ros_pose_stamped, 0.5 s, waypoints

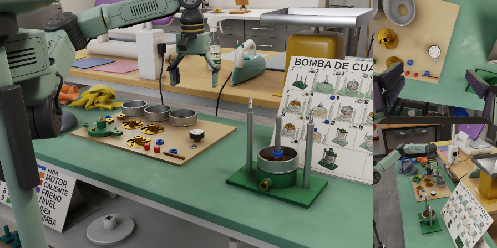R 706 -84 192, 0 0 -100, 22 -98 0, 110. Base. Camera -210 -719 495, 75 55 -36, 58 -81 -4
pose: {position: {x: 0.7061, y: -0.0837, z: 0.1917}, orientation: {x: 0.994, y: 0.109, z: 0.001, w: 0.002}}
gripper: {position: 0.1099}
base: {forward: 0.0000, left: 0.0000, turn_left: 0.000}

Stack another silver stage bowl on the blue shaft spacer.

pose: {position: {x: 0.7671, y: 0.1033, z: 0.1423}, orientation: {x: 0.983, y: 0.185, z: -0.001, w: 0.001}}
